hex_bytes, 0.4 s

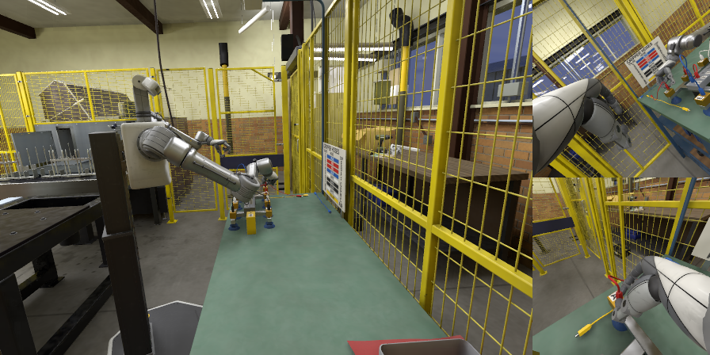R -22 417 1632, -39 79 47, 78 1 63, 1, tips 18 38 122, 19 62 125, 7 49 67, -11 46 60. L -291 254 1894, 47 88 -11, -85 48 21, 12, tips 16 -31 122, 18 -71 123, 7 -47 80, -11 -44 71. Base. Camera 1369, -1 22 98, 100 4 0

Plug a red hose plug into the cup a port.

7ED7FF81C800800800FFF80185B7C88127A77B3800800800800800800800800800800800800E2D800800800800800800800800800800800800800800800
